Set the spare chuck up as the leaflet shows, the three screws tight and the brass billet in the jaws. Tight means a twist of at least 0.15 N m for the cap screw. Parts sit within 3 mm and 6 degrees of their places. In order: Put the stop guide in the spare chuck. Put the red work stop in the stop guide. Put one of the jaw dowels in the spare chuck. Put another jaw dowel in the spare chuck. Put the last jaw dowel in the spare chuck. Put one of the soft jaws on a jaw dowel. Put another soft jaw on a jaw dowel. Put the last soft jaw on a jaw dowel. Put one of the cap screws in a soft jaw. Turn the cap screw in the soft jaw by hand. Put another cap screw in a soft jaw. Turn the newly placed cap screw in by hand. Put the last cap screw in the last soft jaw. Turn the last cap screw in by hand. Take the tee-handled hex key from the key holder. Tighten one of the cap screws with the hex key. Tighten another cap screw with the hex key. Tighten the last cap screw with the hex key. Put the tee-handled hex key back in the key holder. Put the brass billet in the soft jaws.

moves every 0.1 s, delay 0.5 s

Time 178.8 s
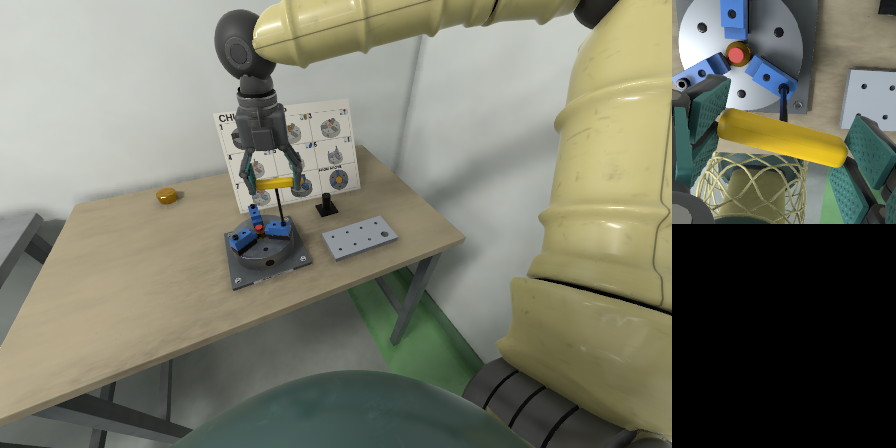C544 R468574360500600500598500517079e586496350 E479544

hold
hold
hold
R500500500500523500500
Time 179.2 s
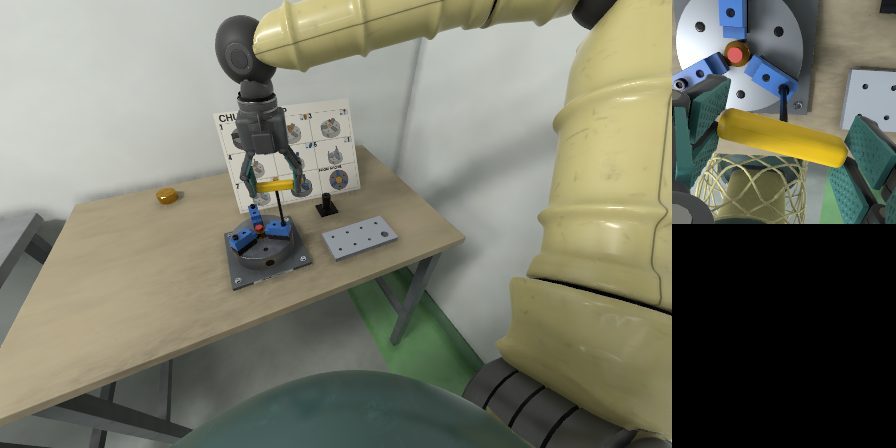C544 R468575360500600500598500517079e586496351 E479544

R499500500500546500500e494480485
R499499499500553500500
R499499500500554500500
R500499500500554500500e488473475
R500499500501553500500
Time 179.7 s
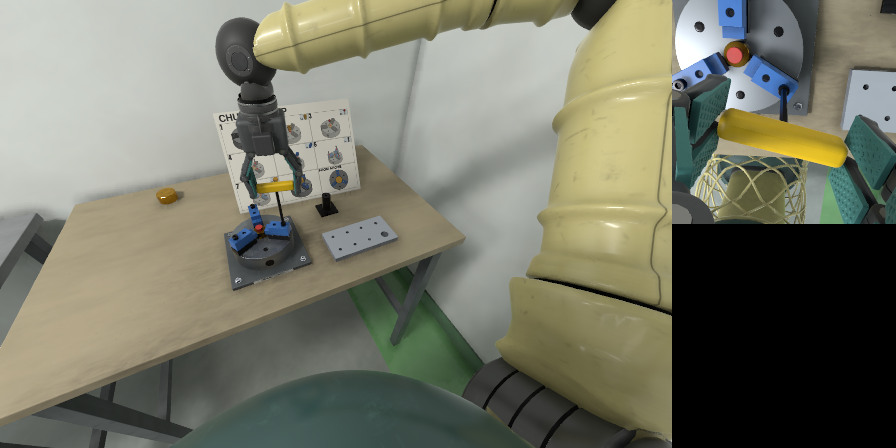C544 R468576360500600500599500513079e585494349 E479544

R500499500501553500500
R499499500500554499500e481471470
R499499500500554499500
R500499500501554499500e476472466
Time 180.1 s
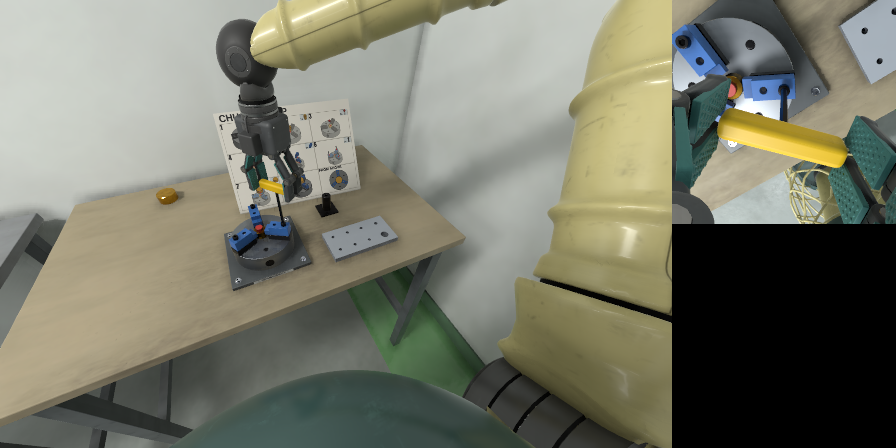C544 R468576360500600499578500437079e581483340 E479544

R501499499501554499500
R501499499501554499500
R500499499501554499500
R499499499501554499500e465479460
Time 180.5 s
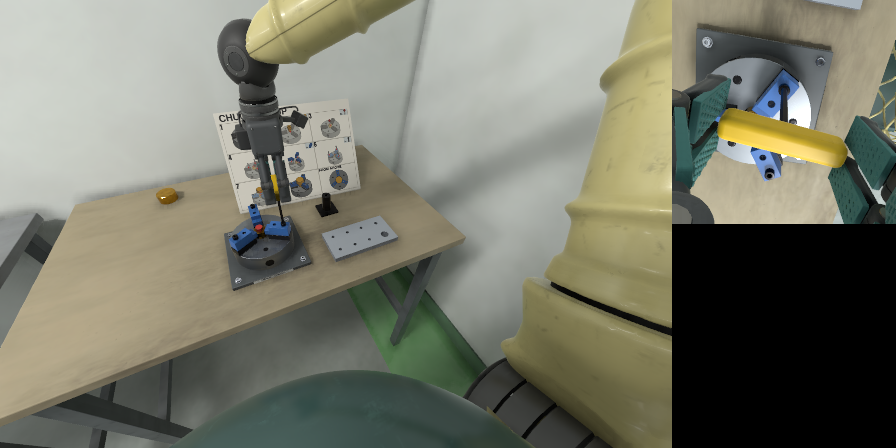C544 R468576360500600499508499400079e573471327 E479544

R499499499501553499500
R500499500500553500500
R500499500500554500500
R499499499501554499500
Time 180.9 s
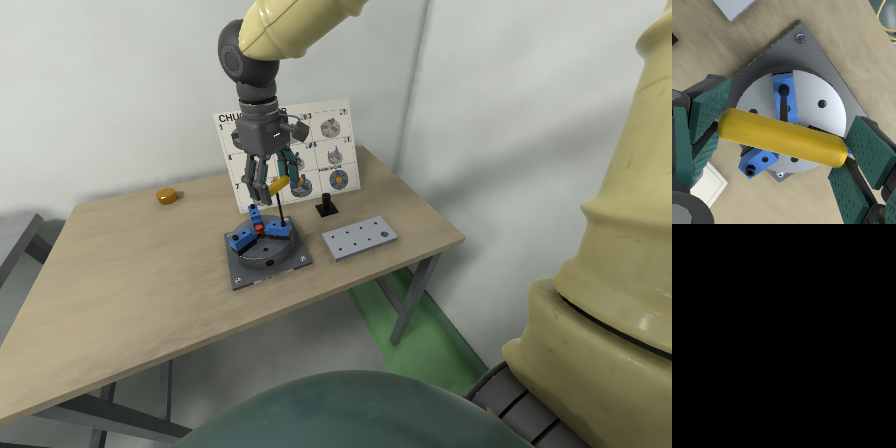C544 R468576360500600499432499427079e561459310 E479544

R499499499501553498500e453493461
R499499500500551499500e464497471
R500499501500551500500e481500485
R501499500500550500500e495500496
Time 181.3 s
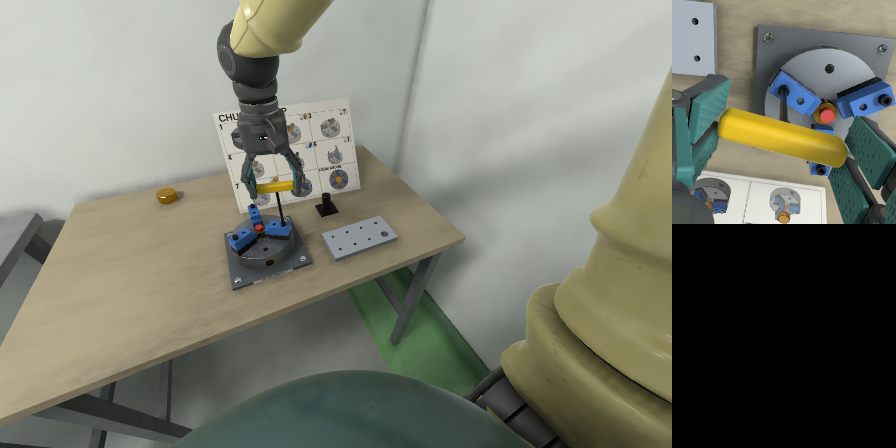C544 R468576360499600499400499499079e544453294 E479544

R501499500500534500500e500500499
R500499500500514499500
hold
hold
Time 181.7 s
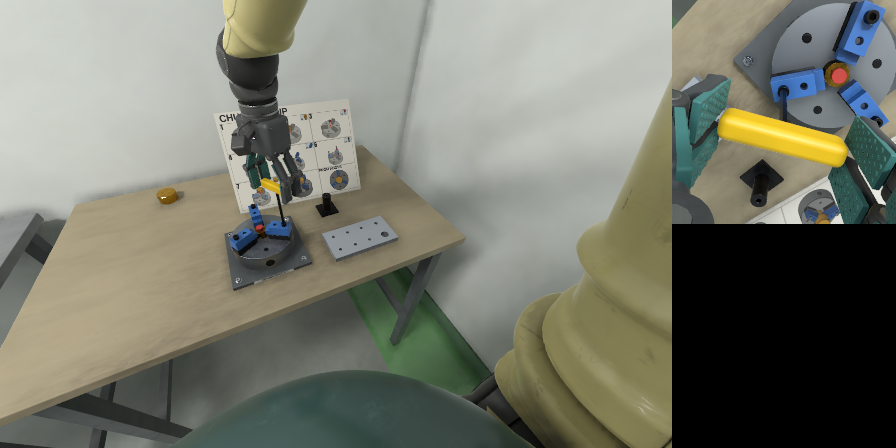C544 R468576360500600500430500571079e530451282 E479544

R500499499500498500500
R500498499500494500500
R498491499500489500500e513499506
R496485498500484500500e522499510
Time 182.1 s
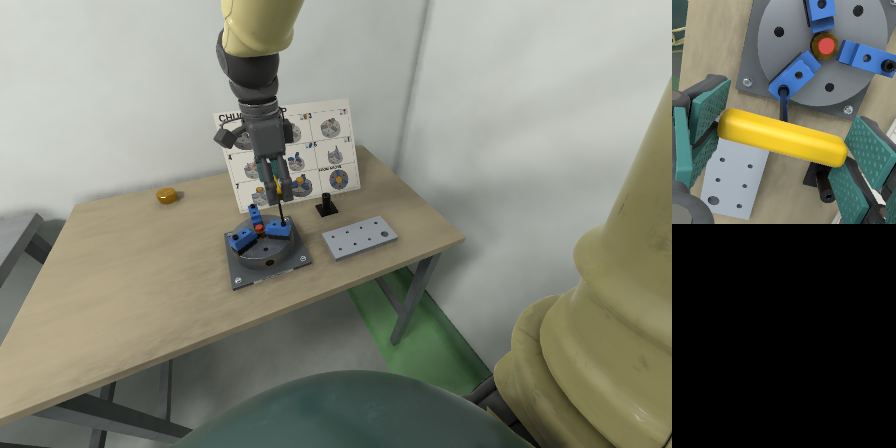C544 R468576360500600500462500592079e529451281 E479544

R493487496499469500500e531501521
R491493496499453500500e536505533
R490496497500446500500e537509539
R490497496500445500500e535513541
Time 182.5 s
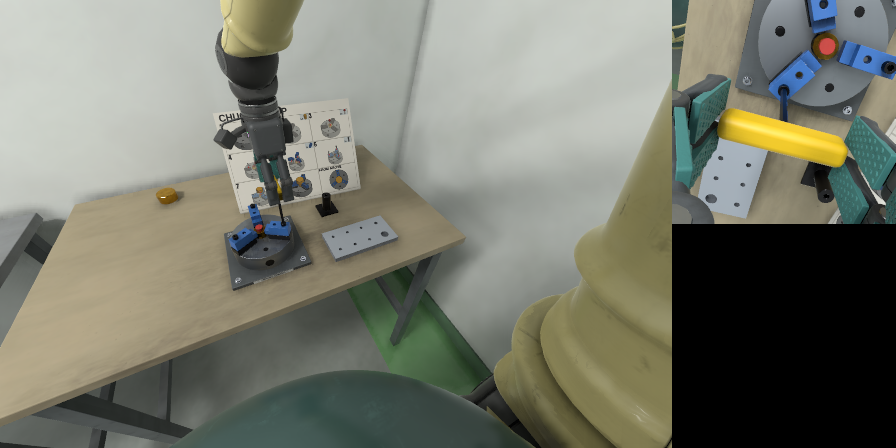C544 R468576360500600501456500590079e532451282 E479544

R490498495500445500500e532516542
R489499495499446500500e529518543
R489499496499445500500e525521543
R490499496499445500500e521523542
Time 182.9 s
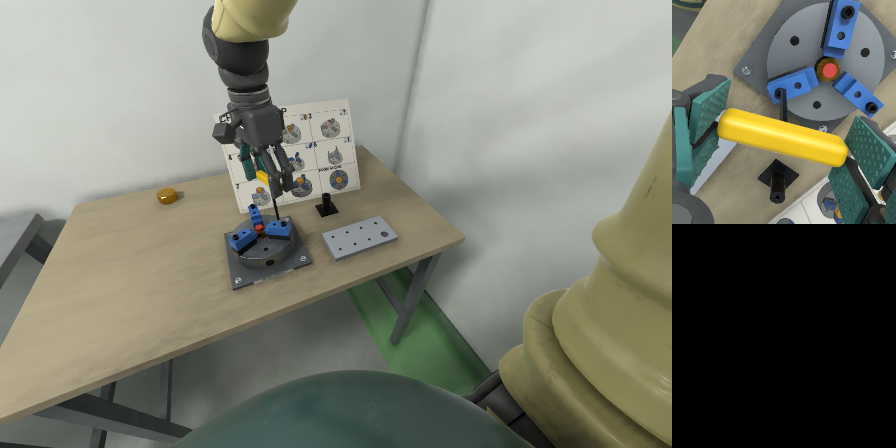C544 R465571359500600500415500553079e546453294 E479544

R490500495500445500500e518524541
R489500495500446500500e515525540
R489500495499446500500
R489500496499445500500
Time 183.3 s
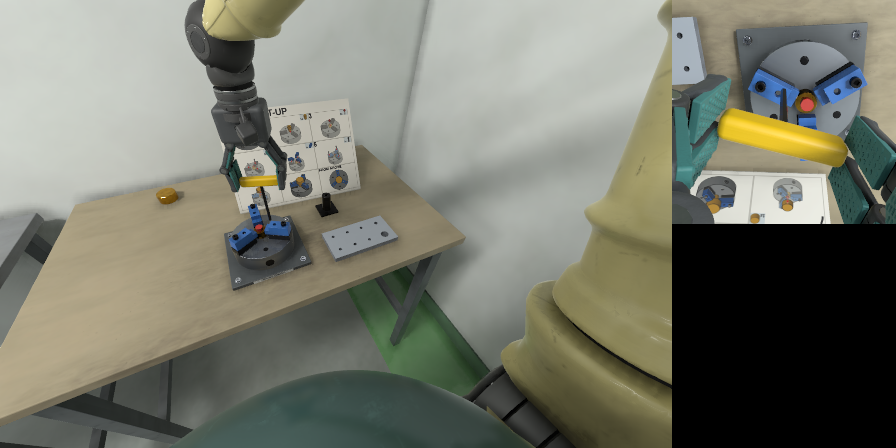C544 R460570357501600500404501473079e559460313 E479544

R490500496499445500500e507528534
R490500495500446500500e505529533
R489501495500445500500
R489501495499445500500
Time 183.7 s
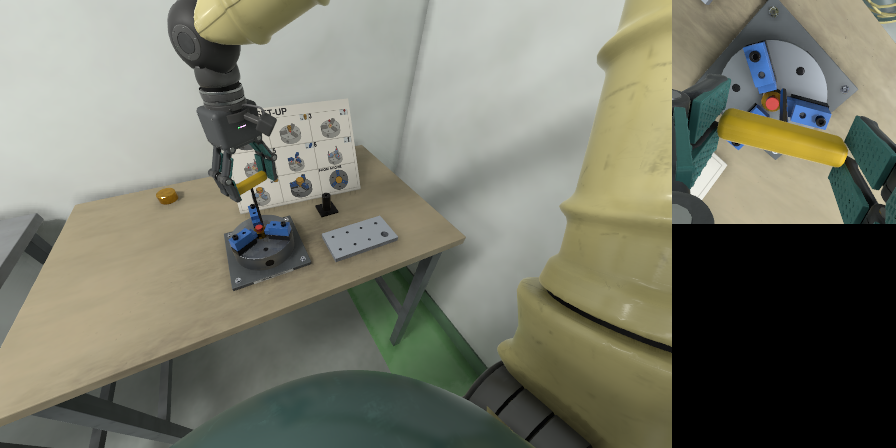C544 R456570355501600501456501410079e565471330 E479544

R489501495499445500500e498527528
R489501496500445500500e496528527
R490502496500446500500e494527524
R489502495499446500500e493526522
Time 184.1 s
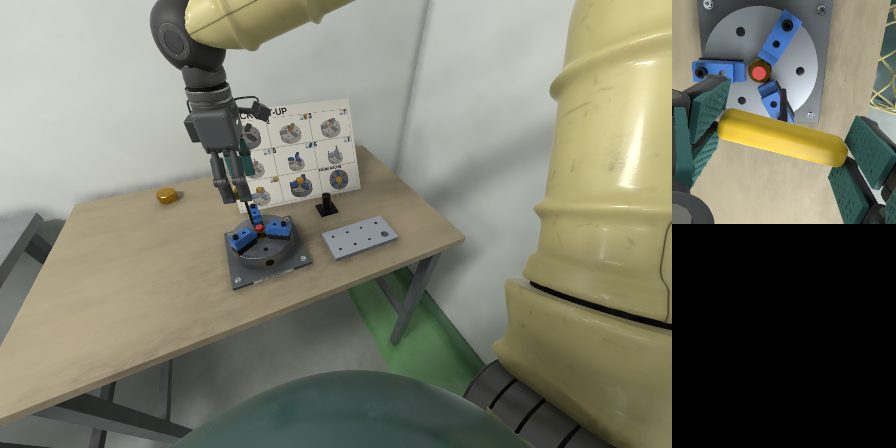C544 R451570353501600501537500407079e567483344 E479544

R489504494499450500500e491524520
R489506495500457500500e490521517
R492506497500474500500
R497505498
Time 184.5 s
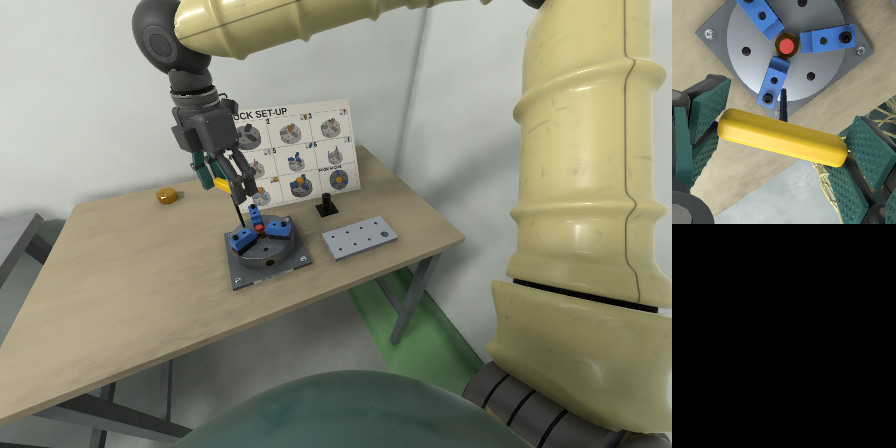C544 R447570351500600500594500465079e565495355 E479544

R500503499
R500501499
hold
hold
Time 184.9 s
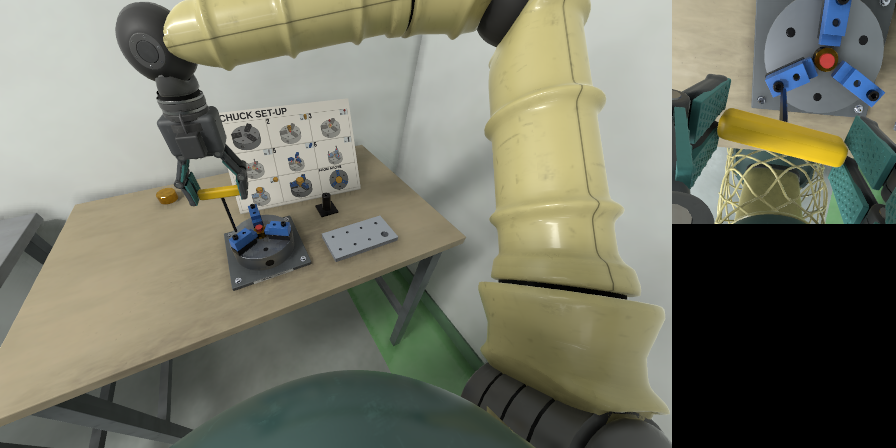C544 R442572349500600500594500533079e561503362 E479544

R500501500
R500503500
R500504500
R500504499
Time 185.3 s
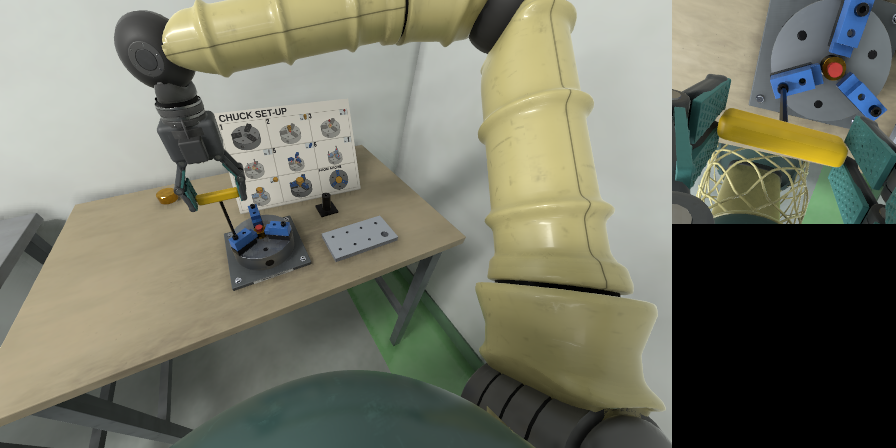C544 R442573349500600500593500536079e560504362 E479544

R500504499
R499503500
R499502500
hold
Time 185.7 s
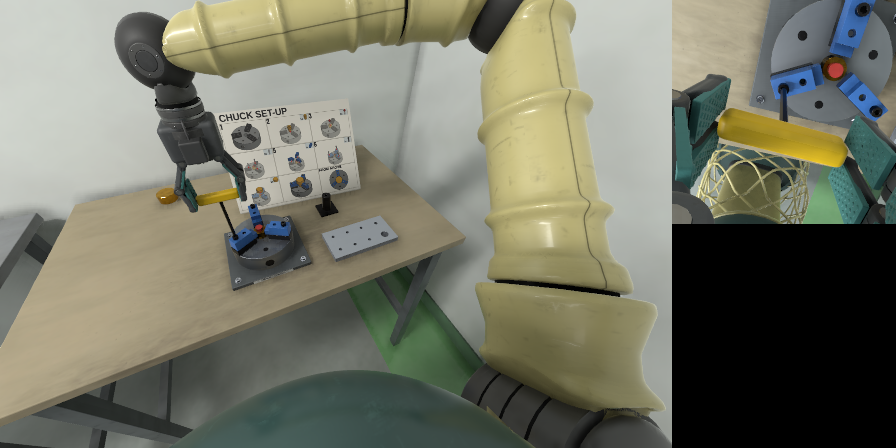C544 R442574349500600500593500536079e560504362 E479544

hold
hold
R500500500500523501500
R500500500500546501500e500479485
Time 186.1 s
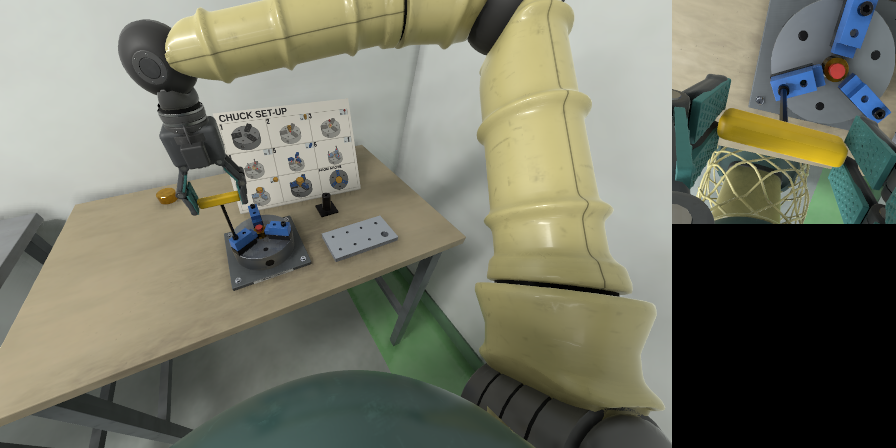C544 R442576349501600500593499536079e560504363 E479544

R500500499501554500500
R499500499501554500500e496473479
R499500500500554500500
R500500500500554500500e494473476
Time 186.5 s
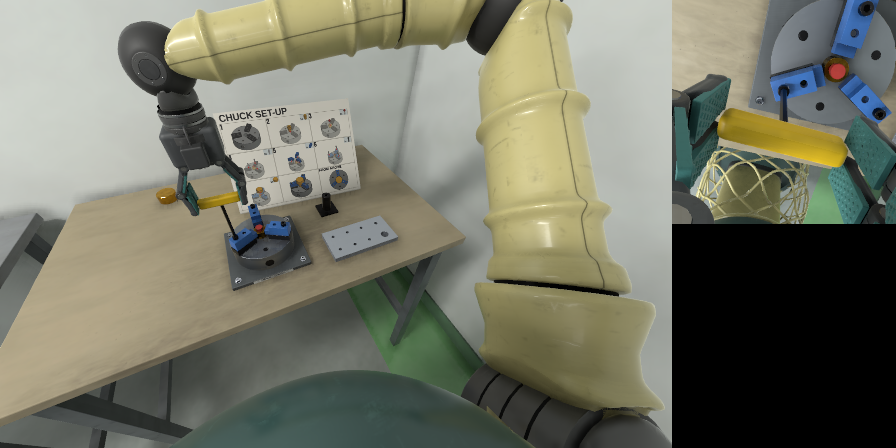C544 R442576349501600500595499532079e560502361 E479544

R500500500501554500500
R500500499501554500500e492471471
R500500500501554500500
R500500500501554500500e488472468
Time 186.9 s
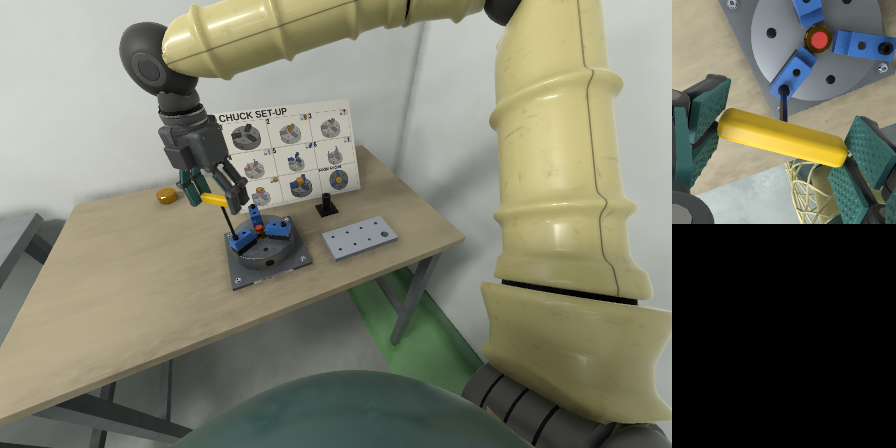C544 R442576349500600500588500453079e559491352 E479544

R500500500501555500500
R500500500501554499500
R500500500501554499500e479474460
R500500499501555499500
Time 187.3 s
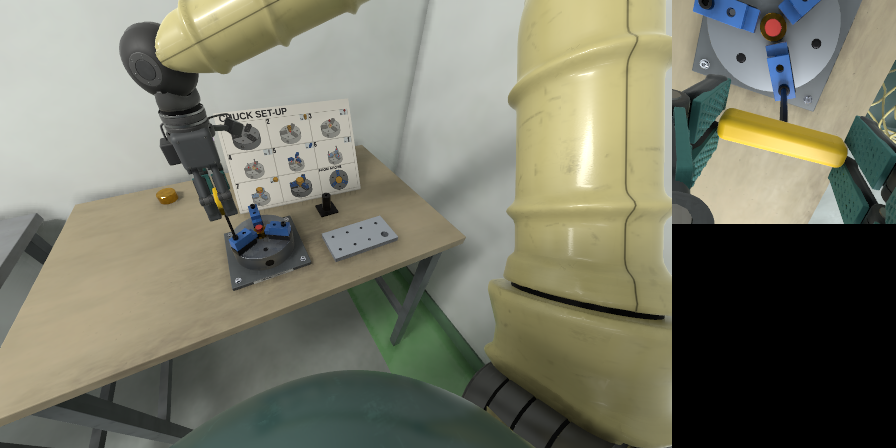C544 R442576349500600500525500403079e555478340 E479544

R500499500501555499500
R500499500501554499500e472479456
R499499500501554499500
R500499500501554499500
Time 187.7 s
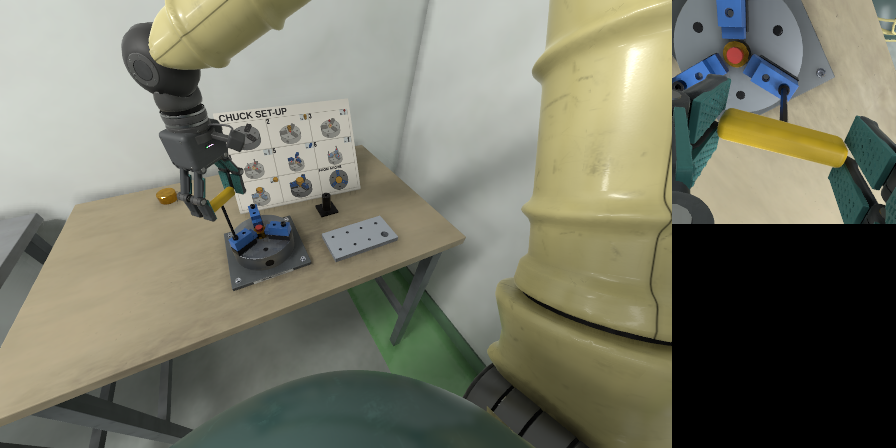C544 R442576349500600500446500416079e548467325 E479544

R500499499501554499500
R500500499501555499500e465491454
R500500500501554499500
R500500500500551500500
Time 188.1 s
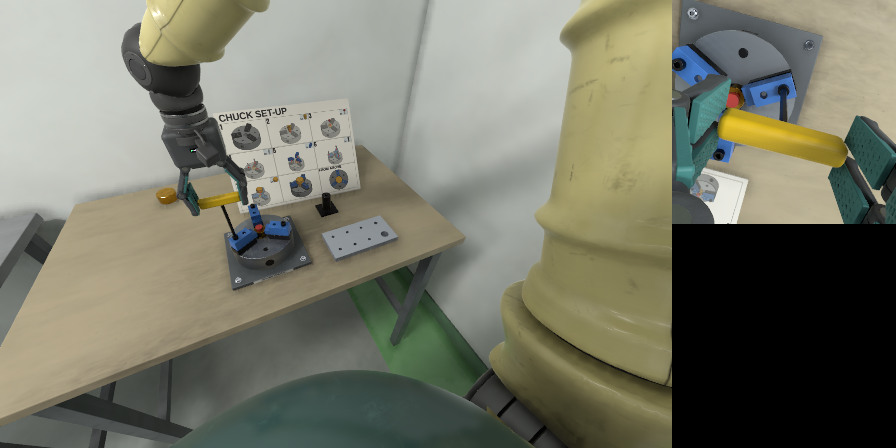C544 R442576349500600500401500484079e537458306 E479544

R500499500500532500500
hold
R500499500500503500500
hold
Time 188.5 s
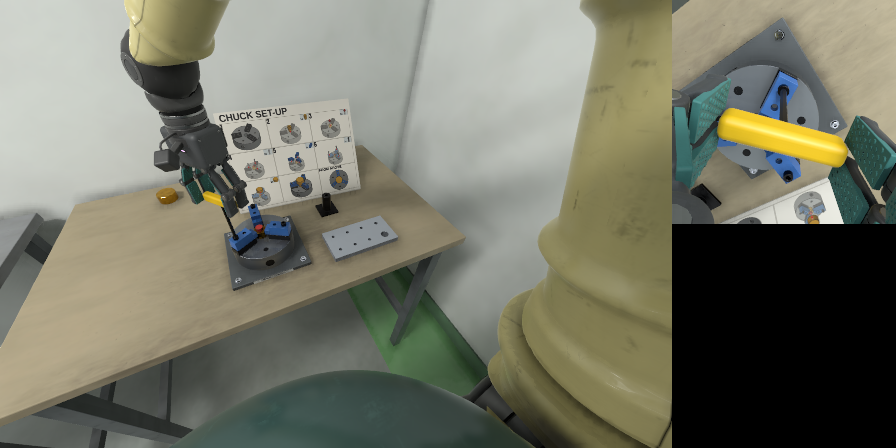C544 R442576349500600500421500562079e522454286 E479544

hold
R500500500500498500500e505500508
R500498501500493500500e512500515
R500492503500489500500e521500521
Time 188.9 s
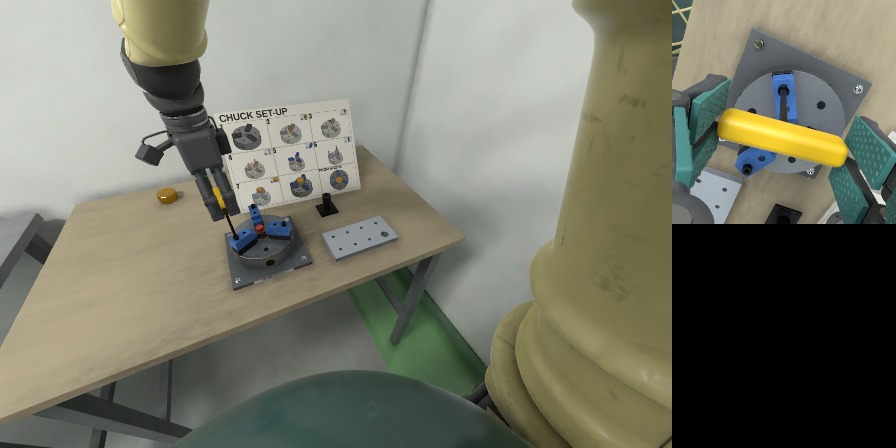C544 R442576349500600500449500586079e516454279 E479544

R500485505500483500500e525500523
R501486509501467500500e530502531
R501492510500452500500
R501496512499446500500
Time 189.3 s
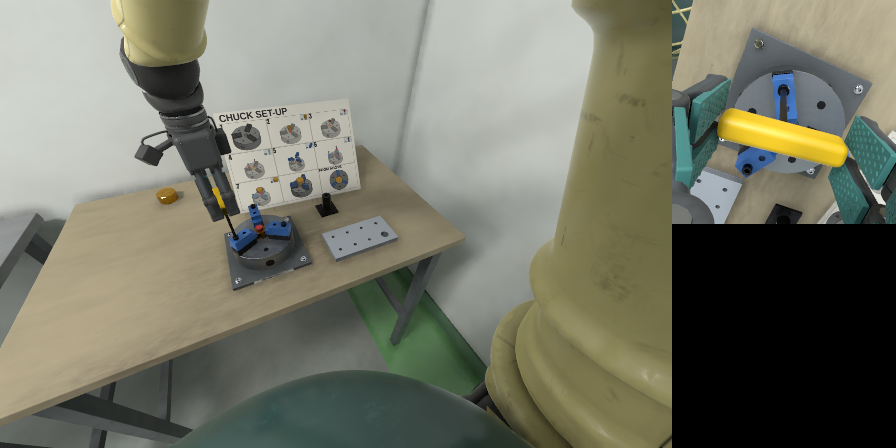C544 R442576349500600501447500585079e518454282 E479544

R501498513499445500500
R501498512500445500500e532520552
R501498511500444500500e531524551
R502499512500444500500e527526548
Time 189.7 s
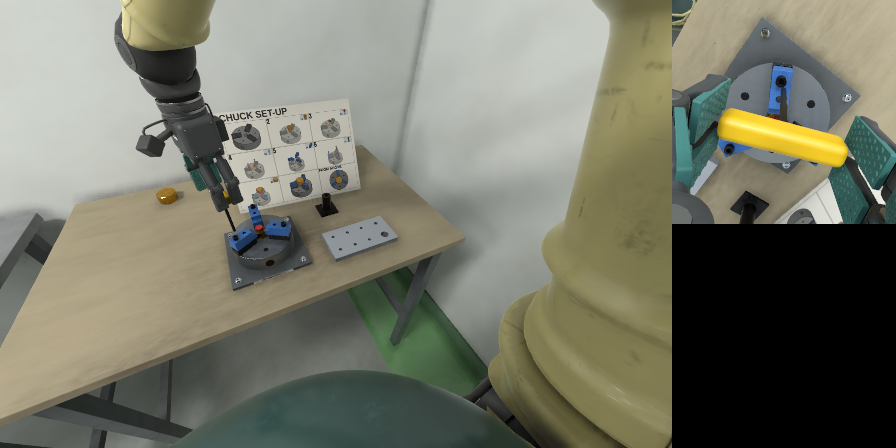C544 R442571352500600501418500558079e531455296 E479544

R502500513500444500500e524528546
R501500512500445500500e521530543
R500500512500445500500e517528536
R501500511500451500500e511521526
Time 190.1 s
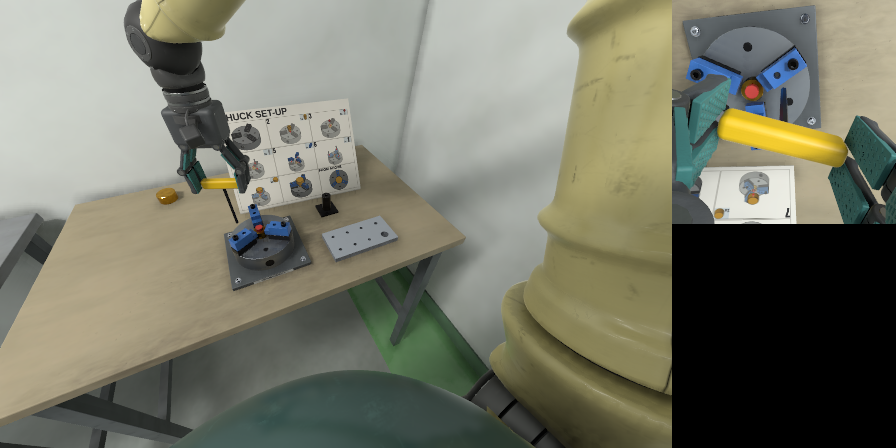C544 R443570357500600501403500478079e545463318 E479544

R501500509500456500500e509519523
R501500509500456500500e510523524
R501501511500451500500e510528528
R501501512500447500500e510530528
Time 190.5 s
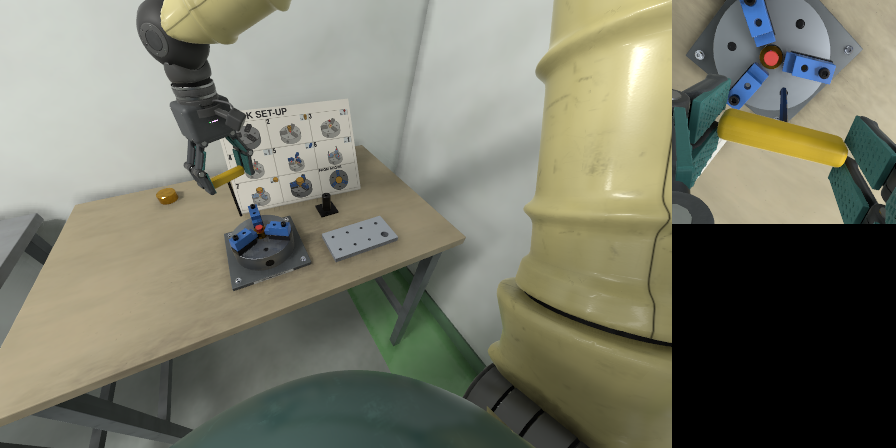C544 R443570363500600500453500412079e555475336 E479544

R501501512500446500500e508529526
R500501511500446500500e507529524
R500501511500447500500e505528522
R501502511501448500500e505527520
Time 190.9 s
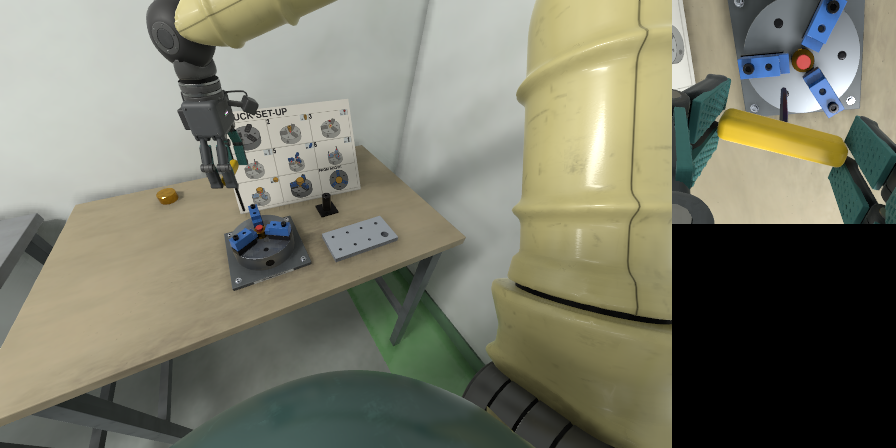C544 R444570367500600500522500402079e560485347 E479544

R501504512501451500500e504526518
R501506512500458500500e502522515
R501506508500476499500e501514509
R500505502e500505504
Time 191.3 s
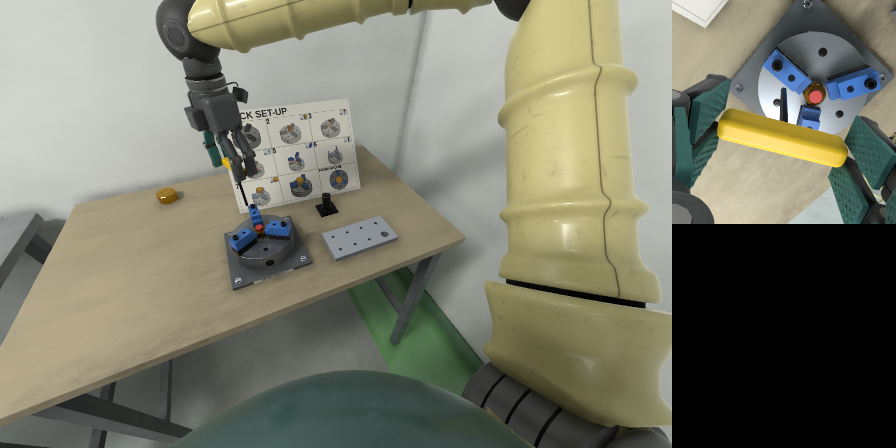C544 R444570372500600500586500449079e563498358 E479544

Re500501501
R499500499500500500500
R500501500
hold
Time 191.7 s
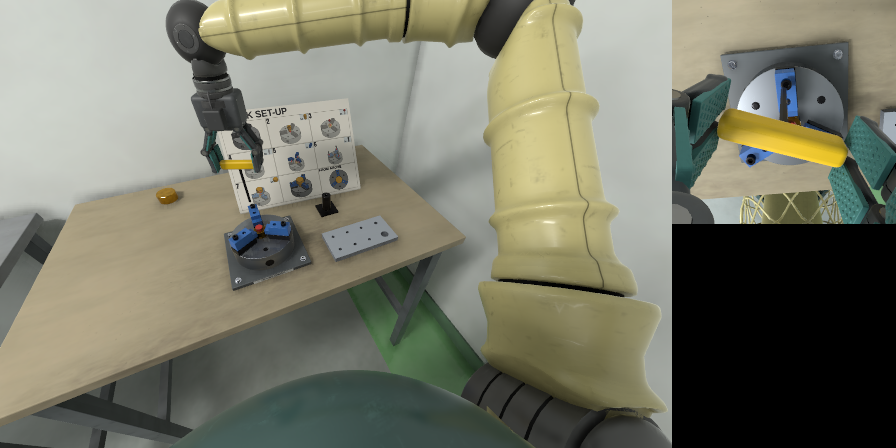C544 R445572377500600500599500513079e564507364 E479544

hold
hold
R500501499
R501502498
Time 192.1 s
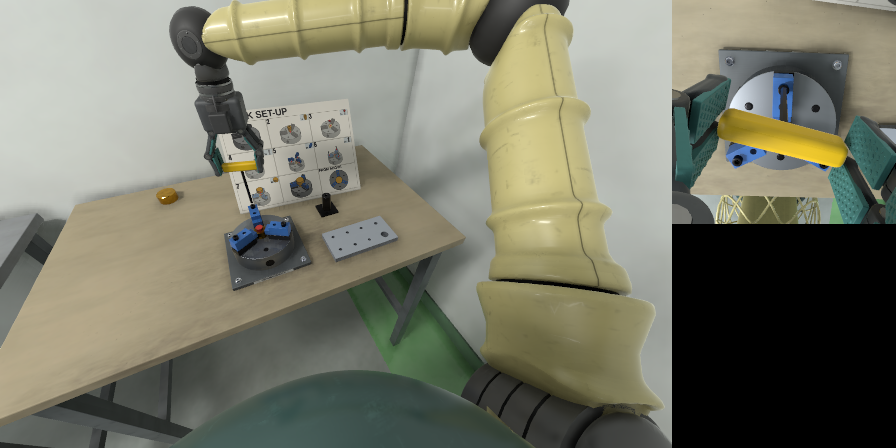C544 R445573378500600500599500516079e564508365 E479544

R501503498
R500503499
R499504500
R499503500
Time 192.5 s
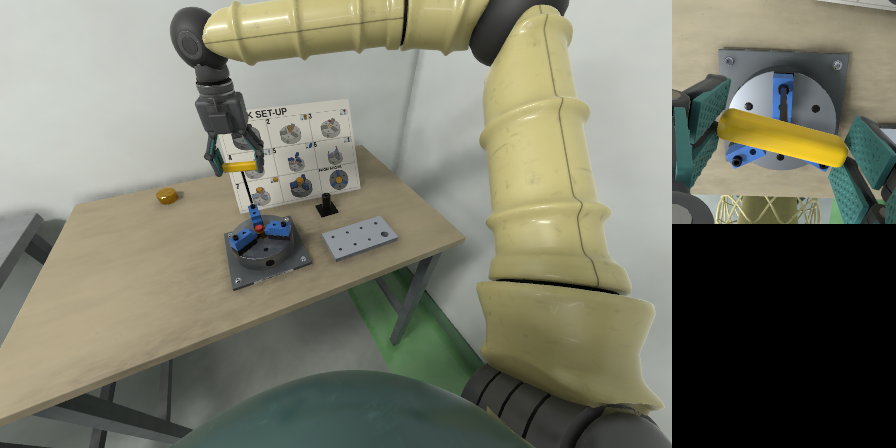C544 R445574378500600500599500516079e564508365 E479544

R500503500
hold
hold
hold
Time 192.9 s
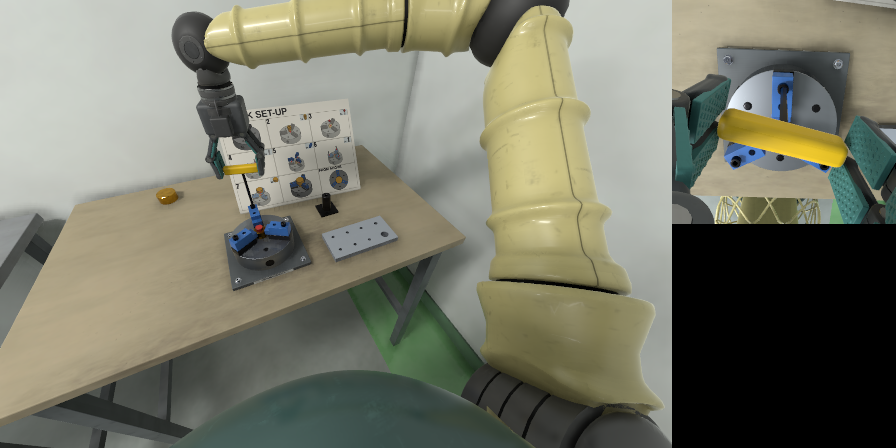C544 R445575377500600500599500516079e564508365 E479544

R500500500500523500500
R499500500500546500500e496480487
R499499499501555500500
R499499499501554499500e493476484
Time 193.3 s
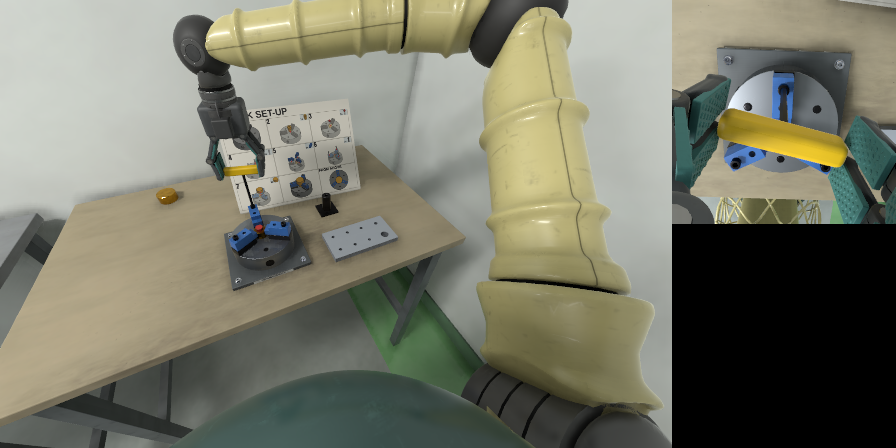C544 R445576377500600500599500516079e564509365 E479544

R499499500500554500500
R499499500500554500500e492476482
R500499500501555500500
R500499500501555500500e489475478
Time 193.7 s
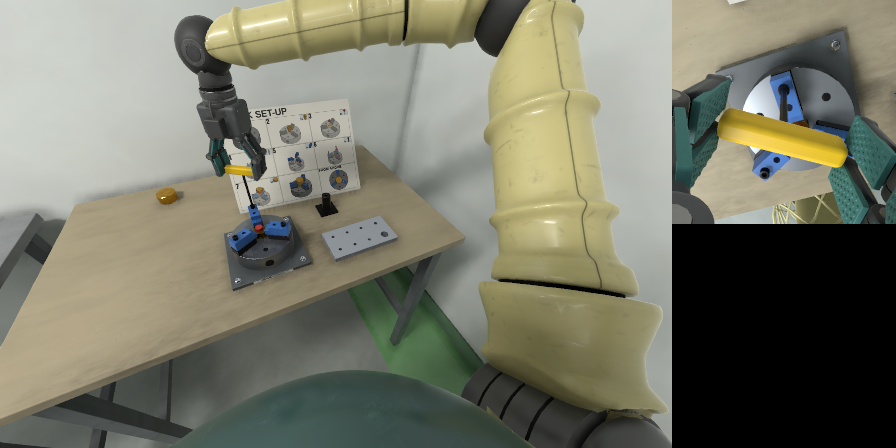C544 R445576377500600500592500462079e563501360 E479544

R500499500500555500500
R500499501500554500500
R500499500500554499500e483474474
R499499499501555499500
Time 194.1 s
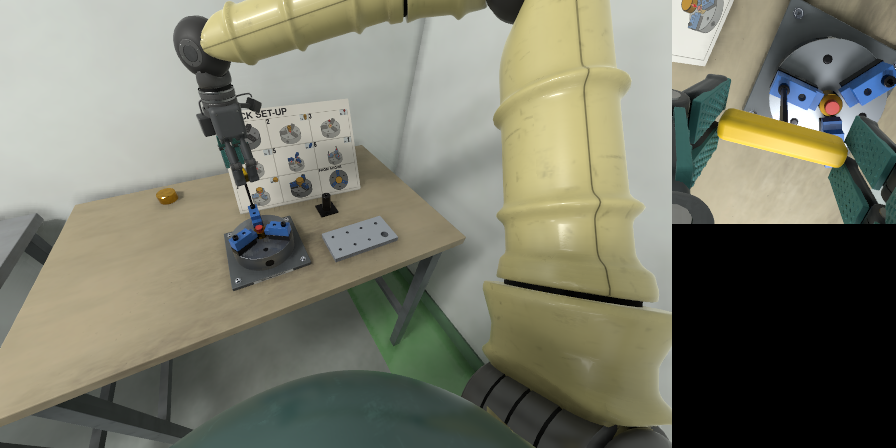C544 R445576377500600500535500406079e560491353 E479544

R500499499501554499500e479475470
R500499499500554499500
R500499500500554499500e475478469
R500499500500555499500
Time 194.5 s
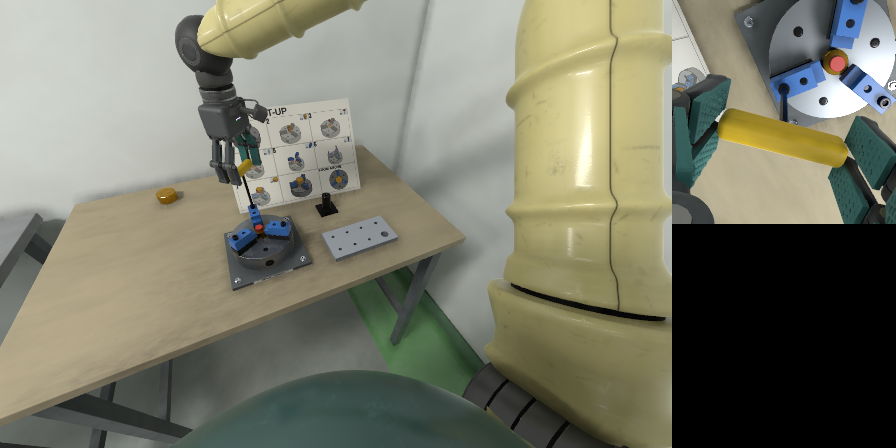C544 R445576378499600499454499411079e554480342 E479544

R500499500501554499500
R500499499501554499500e468483463
R500499499501554499500
R501499500500555499500
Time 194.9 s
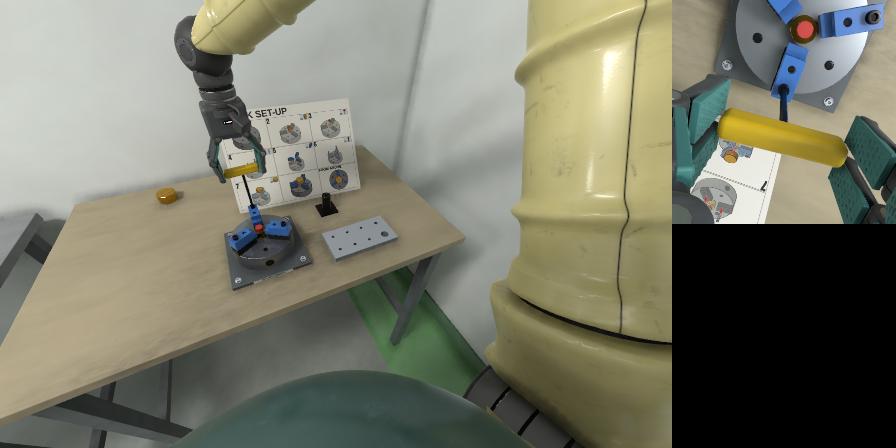C544 R445576377500600500403499474079e544470329 E479544

R501499500500555499500e463491465
R500499500500551499500
R501499500500531499500
R501499500500512499500
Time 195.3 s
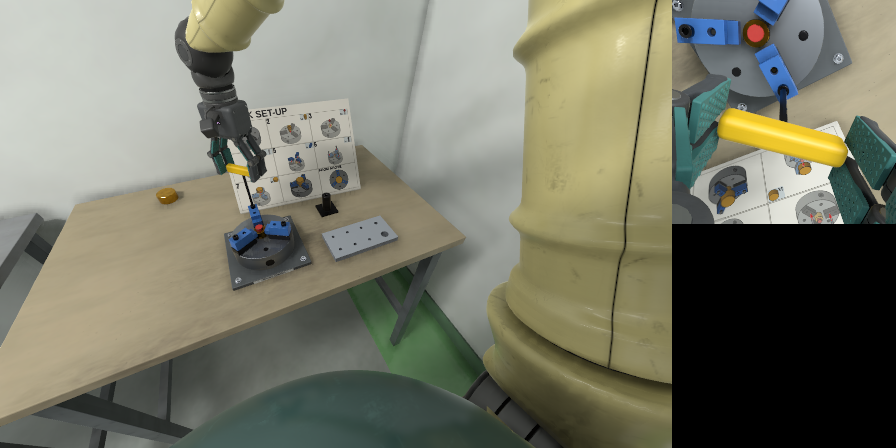C544 R445576377500600500416500554079e531462313 E479544

R501499500
hold
R501499500500502500500
R501499500500507500500
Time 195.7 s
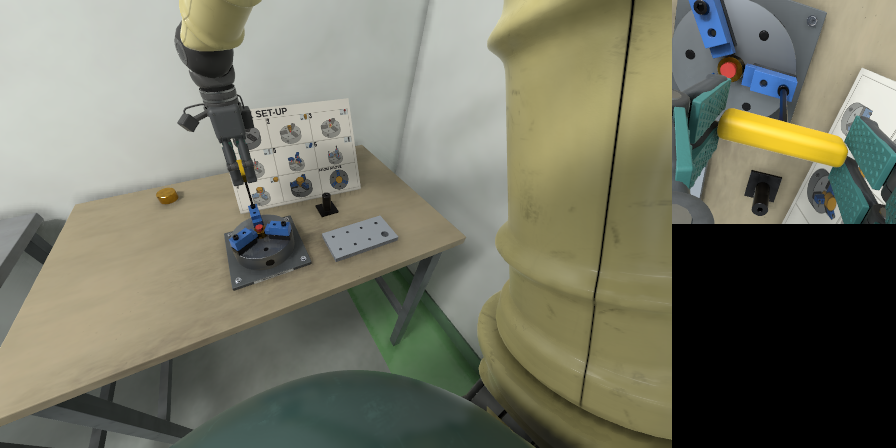C544 R445576378500600500467500594079e518459301 E479544

R501499500500512499500
R500499500500515499500
R501499500500515500500
R501499500500510500500
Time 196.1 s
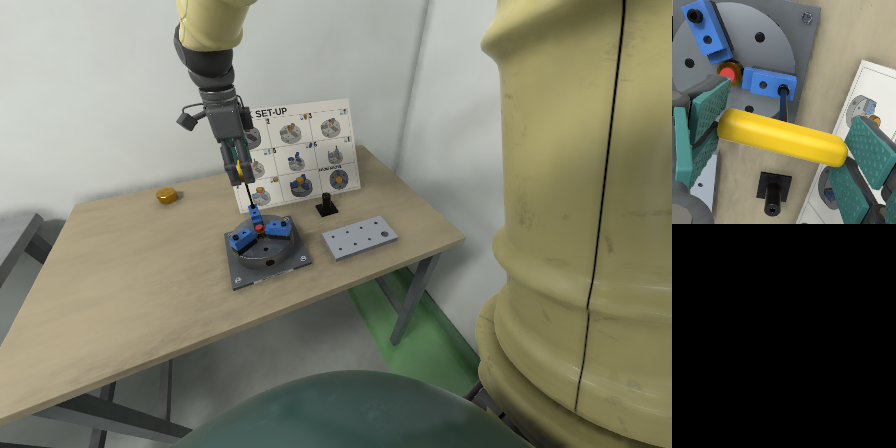C544 R445576377500600500470500595079e517459300 E479544

hold
hold
R501499500500498500500
R502498500500495500500
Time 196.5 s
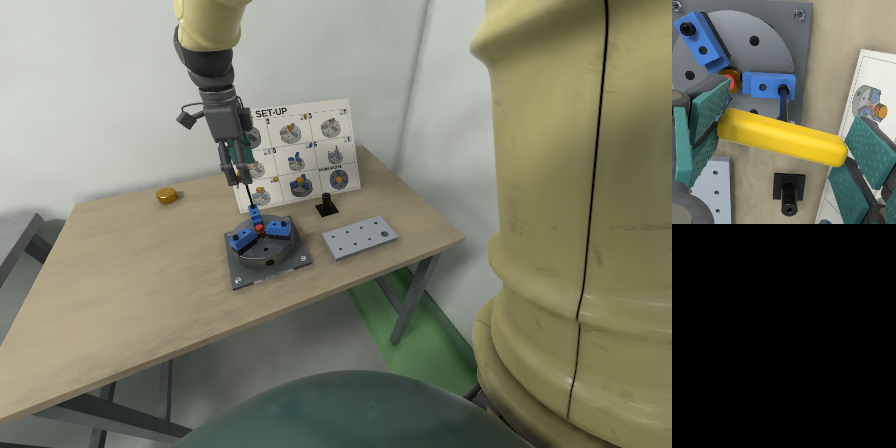C544 R445576377500600500486500599079e513459297 E479544

R505492502500494499500e511498505
R510486505500493499500e516497505
R520484512500484500500
R531488517501472500500
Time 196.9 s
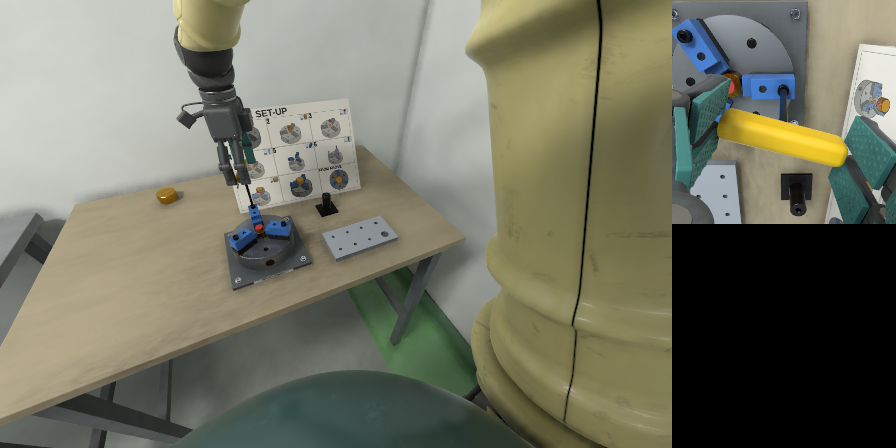C544 R445576377500600500488500599079e513459297 E479544

R535496520500465500500
R535499521500463500500e551506532
R534499520500463499500e552509532
R535500520500463499500e549512530
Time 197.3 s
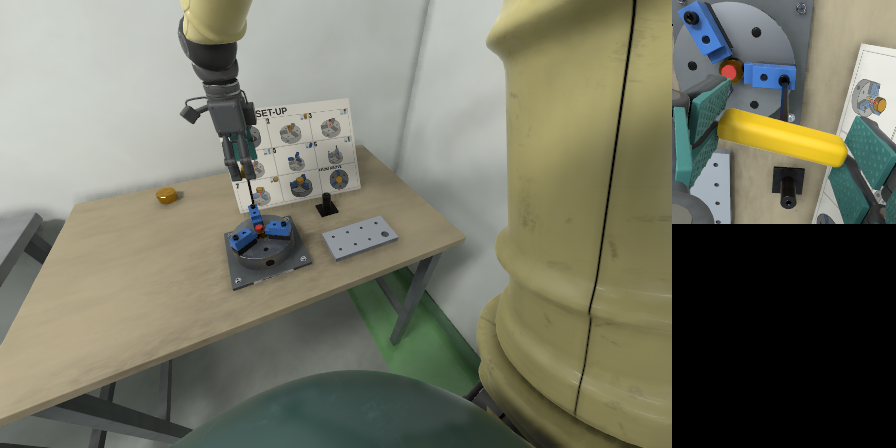C544 R450572380500600500473500596079e521458300 E479544

R535501520500463500500e549514527
R535502520500462500500e549517526
R535505520500462499500e546519526
R533509519500462499500e544522526
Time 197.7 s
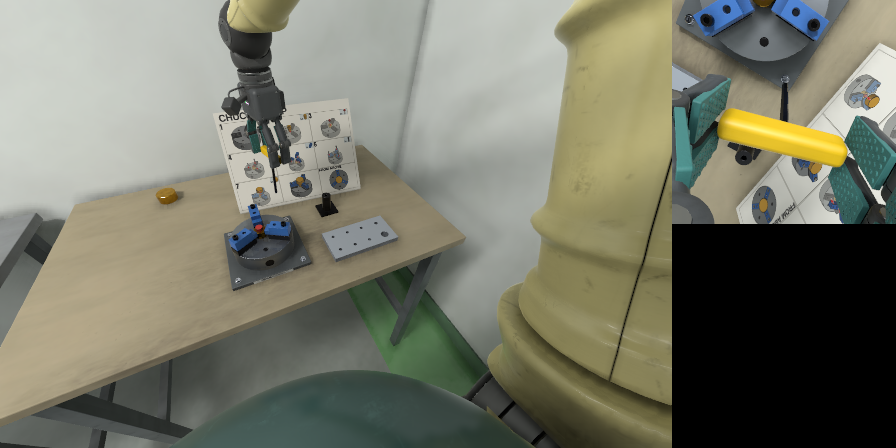C544 R465571389500600500427500568079e543460313 E479544

R530516518500463500500
R527522516500465500500
R518523510500474500500
R509522505500484500500
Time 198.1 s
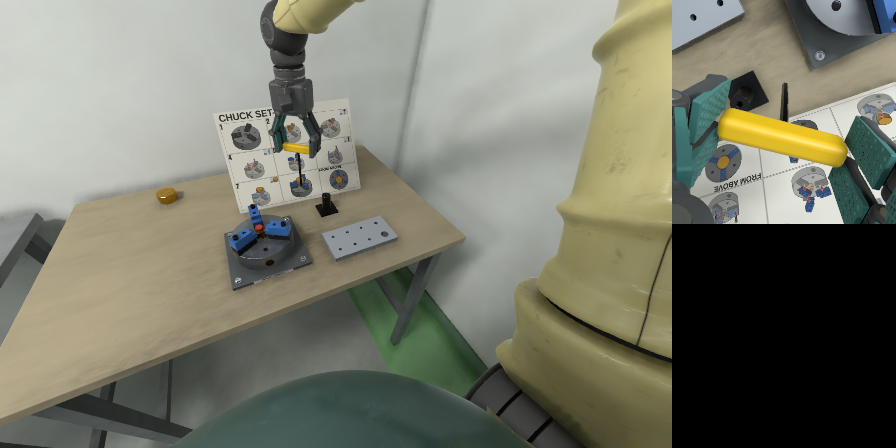C544 R481572398500600500401500517079e564468325 E479544

R503515501501493499500e505508508
R500507500e502504504
R500502499e500501501
hold
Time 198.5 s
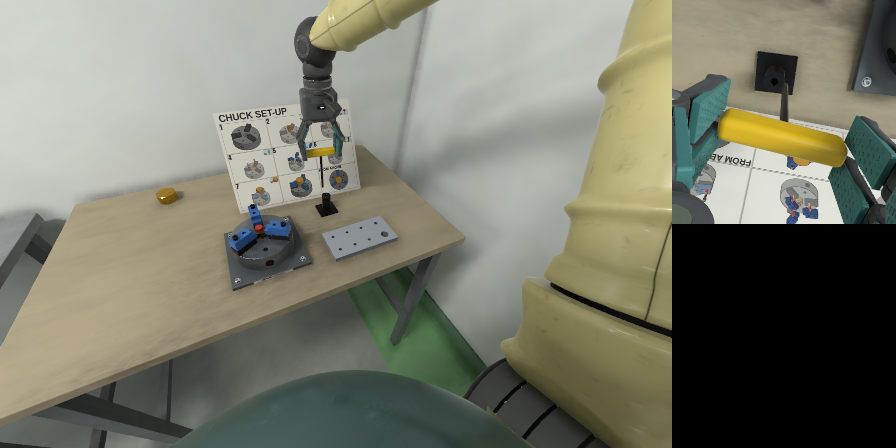C544 R492581404499600500405499467079e579478334 E479544

hold
hold
R497502502
R496505504
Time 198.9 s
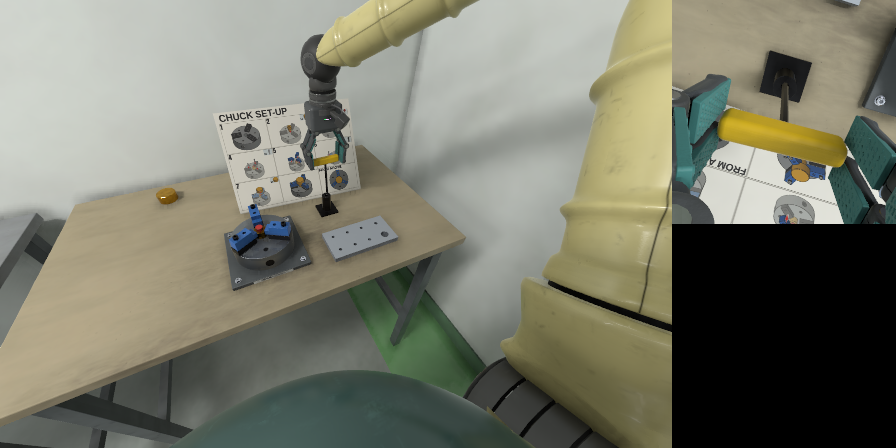C544 R493585405500600500408501462079e580480337 E479544

R497506503
R499505501
R500504500
R500505500
hold
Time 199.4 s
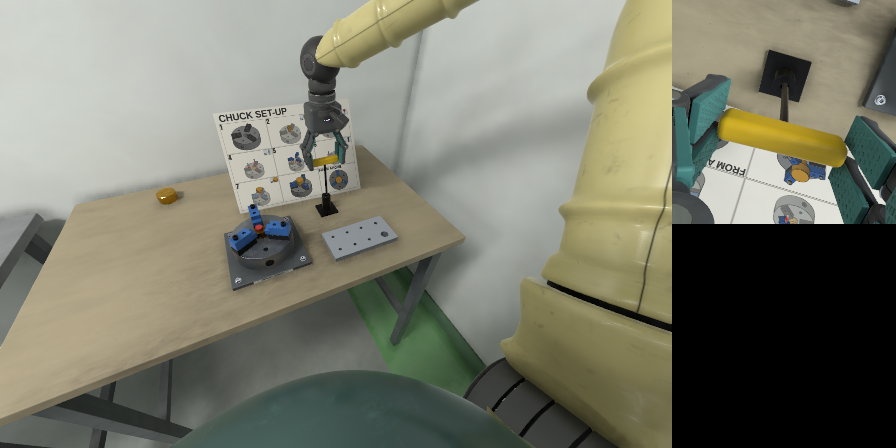C544 R492586406500600500408501462079e579480338 E479544

R499501499
hold
hold
R500505500
